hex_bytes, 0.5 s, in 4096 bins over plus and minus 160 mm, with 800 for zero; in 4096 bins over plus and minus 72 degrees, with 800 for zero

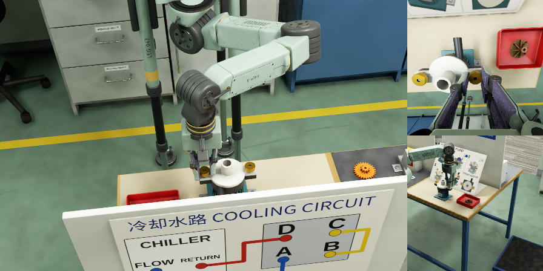R -49 994 811, 0 100 0, -100 0 -5, 23. Camera 1115, -4 73 68, 100 5 0

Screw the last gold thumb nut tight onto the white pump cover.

7FD7F68027FE801E62E2E
